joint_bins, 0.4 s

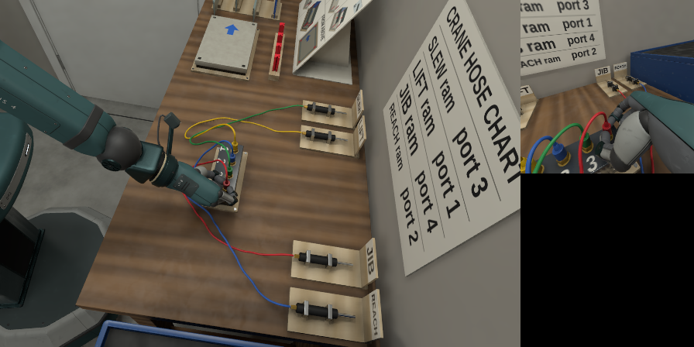R joints 11 16 121 -12 62, 647 -71 53, 59 43 -68, 57 -82 -3, 3, tips 17 35 106, 18 60 108, 7 45 63. Torso joints 469. Camera 614 -437 653, 15 55 -83, 99 -9 11

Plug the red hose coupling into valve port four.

128 128 128 128 128 11 127 120 131 127 135 131 128 128 128 128
